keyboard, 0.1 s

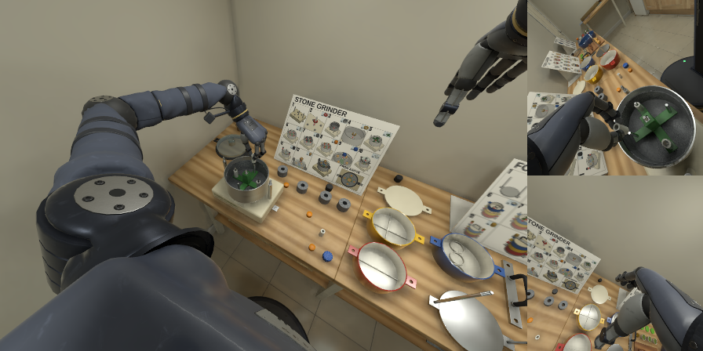R 319 189 308, 0 100 0, 64 0 77, 96, tips 15 -12 123, 21 106 124, 4 106 125, -13 107 122, -28 104 102. L -37 513 501, 0 100 0, -80 0 59, 7, tips 15 -36 125, 24 -57 125, 6 -57 126, -10 -43 56, -22 -42 51. Base. Head 40 52. Camera 706, 0 78 62, 100 0 0

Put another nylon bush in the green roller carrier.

L> a1 f2 x7
